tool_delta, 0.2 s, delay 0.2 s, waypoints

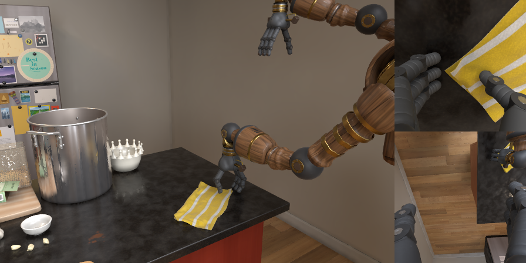R 323 54 1328, 0 100 0, -83 0 -56, 126, tips 0 -75 145, 23 74 147, 0 74 147, -23 74 147. L 123 582 1171, -2 100 -1, -91 -3 -41, 55, tips 0 37 145, 23 -36 146, 0 -35 147, -23 -36 146. Camera 1514, 0 28 96, 100 0 0

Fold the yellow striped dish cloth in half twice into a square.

R501499500 L500503504501500500483t500487498i500506499m500507499r500506499
